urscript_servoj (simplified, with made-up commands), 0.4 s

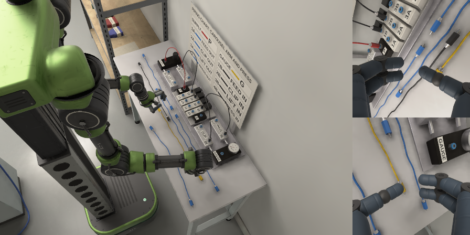R joints 21 -5 93 10 -107 -14, 440 -290 885, 43 17 -89, 89 -22 40, 21, tips 0 -20 129, 12 19 131, -12 19 130. L joints -14 -21 102 13 -68 29, 428 140 884, 74 2 -68, -61 -42 -67, 21, tips 0 20 129, 12 -19 130, -12 -19 130. Torso joints 795. Base. Camera 118 -696 2105, 23 49 -84, 91 -42 0
right: servoj([0.3600, -0.0822, 1.6169, 0.1770, -1.8606, -0.2377])
right: rq_move(212)
right: set_thumb([0.000, -0.020, 0.129])
right: set_index([0.012, 0.019, 0.131])
right: set_middle([-0.012, 0.019, 0.130])
left: servoj([-0.2399, -0.3689, 1.7806, 0.2289, -1.1827, 0.5099])
left: rq_move(212)
left: set_thumb([0.000, 0.020, 0.129])
left: set_index([0.012, -0.019, 0.130])
left: set_middle([-0.012, -0.019, 0.130])
set_torso([0.795])
set_base([0.000, 0.000, 0.0000])

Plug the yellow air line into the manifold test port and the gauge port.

right: servoj([0.2101, -0.0378, 1.5024, -0.1194, -1.8333, -0.1566])
right: set_thumb([0.000, -0.020, 0.130])
right: set_index([0.012, 0.019, 0.130])
right: set_middle([-0.012, 0.019, 0.131])
left: servoj([-0.3004, -0.1504, 1.6060, 0.0820, -1.7179, 0.5150])
left: set_thumb([0.000, 0.020, 0.130])
left: set_middle([-0.012, -0.019, 0.131])
set_base([0.000, 0.000, -0.0001])
